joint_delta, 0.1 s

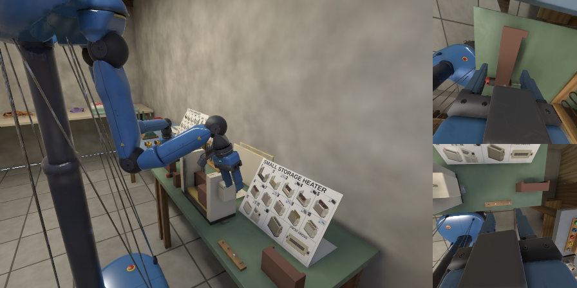R joints 34 0 120 0 -103 -43, 406 -439 306, 24 -17 -96, 13 -97 21, 47. L joints 29 13 71 0 -85 61, 456 425 120, 0 0 -100, 100 0 0, 73. Torso joints 813. Base. Camera -27 -1028 708, 49 81 -32, 86 -52 0

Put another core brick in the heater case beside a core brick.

L500501499500501500497 B500500500
